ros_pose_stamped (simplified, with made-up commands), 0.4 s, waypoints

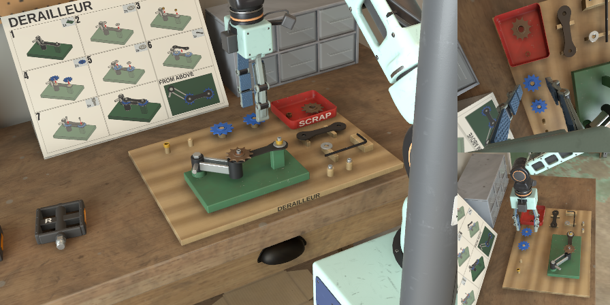R 620 3 946, -1 0 -100, -100 0 1, 62. Base. Camera -425 452 1555, 79 -29 -53, -40 -91 -9
pose: {position: {x: 0.6204, y: 0.0032, z: 0.9464}, orientation: {x: 0.708, y: -0.706, z: -0.004, w: 0.003}}
gripper: {position: 0.0620}
base: {forward: 0.0000, left: 0.0000, turn_left: 0.000}

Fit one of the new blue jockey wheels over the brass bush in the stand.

pose: {position: {x: 0.6244, y: 0.0032, z: 0.9444}, orientation: {x: 0.708, y: -0.706, z: 0.001, w: 0.000}}
base: {forward: 0.0000, left: -0.0001, turn_left: 0.000}
